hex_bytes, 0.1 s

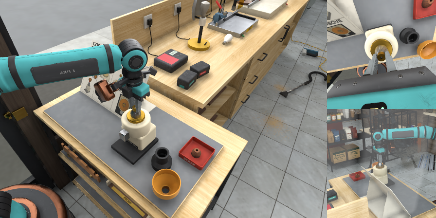R -86 568 605, 0 100 0, 79 0 -62, 22. Camera 807, 3 69 73, 100 -4 0

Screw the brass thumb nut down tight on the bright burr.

8018008067FD7F97F7AD1
